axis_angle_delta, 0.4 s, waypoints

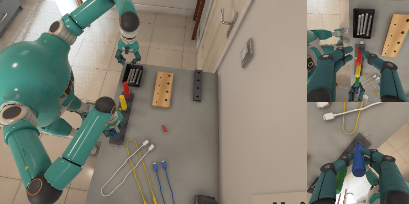R 439 -164 114, 0 0 -100, -71 -70 0, 19, tips 0 -18 146, 12 18 147, -12 18 147. L 439 140 224, -13 0 -99, 99 0 -13, 24, tips 0 21 145, 12 -20 146, -12 -20 146. Base. Camera 639 -433 948, -6 46 -89, 99 15 2

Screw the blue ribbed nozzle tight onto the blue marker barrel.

right position: 0.0 -0.3 0.0; rotation: 0.00 0.00 -1.00 42.9; gripper: 0.1; thumb: 0.0 2.6 -1.3; index: 0.0 -2.0 -0.8; middle: 0.0 -2.0 -0.8
left position: 0.0 0.0 0.0; gripper: 2.4; thumb: 0.0 0.0 0.0; index: 0.0 0.0 0.0; middle: 0.0 0.0 0.0
base: 0.0 0.0 0.0
